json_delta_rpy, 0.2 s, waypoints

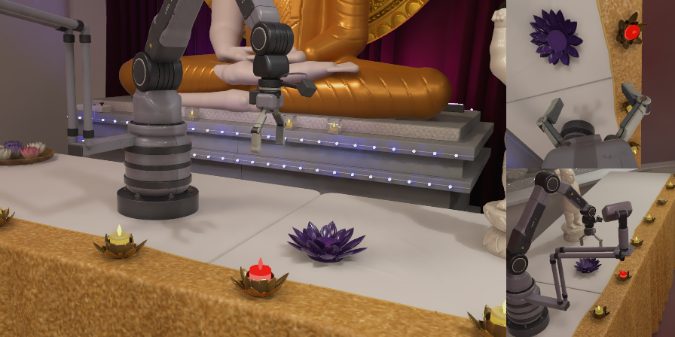R 389 -183 219, 0 0 -100, 0 -100 0, 92. Camera 824 -1109 396, -44 87 -21, 89 45 3

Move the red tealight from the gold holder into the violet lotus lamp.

{"arm": {"position": {"x": 2.8, "y": -6.7, "z": -3.0}, "grip": 0.93}}
